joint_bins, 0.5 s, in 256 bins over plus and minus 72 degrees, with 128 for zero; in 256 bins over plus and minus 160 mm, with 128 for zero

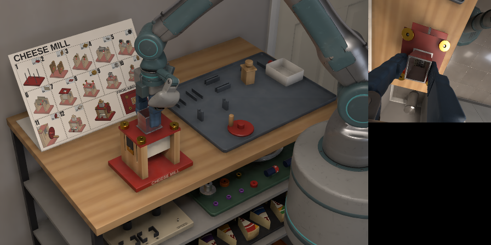R joints -45 30 105 0 45 -48, 410 375 176, 0 0 -100, -100 -5 0, 50. Torso joints 269. Base. Camera -759 1073 1165, 67 -46 -59, -56 -83 1

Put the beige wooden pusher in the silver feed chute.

128 120 124 128 140 128 142 128 128 128 128
